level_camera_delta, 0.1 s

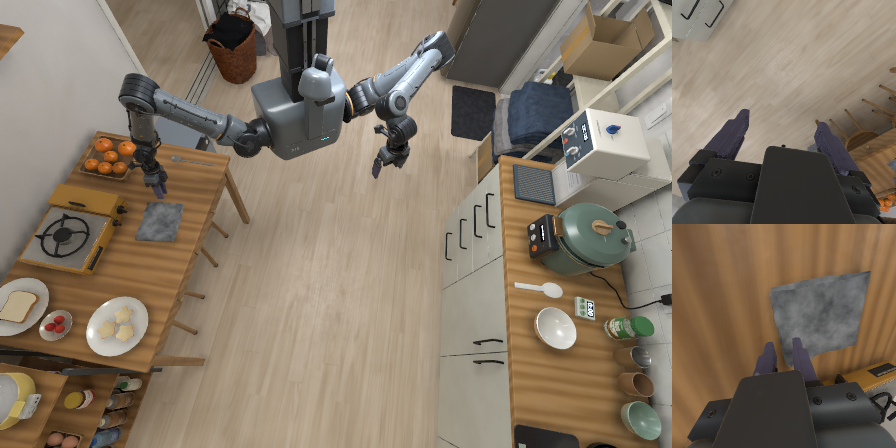R -678 1274 693, -1 94 -34, -1 -34 -94, 25. L 256 957 654, 0 100 0, -89 0 -46, 94. Base. Camera 1342, 7 91 41, 100 -7 0

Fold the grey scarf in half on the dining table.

R502462505509500499534 L500500500 B500500500
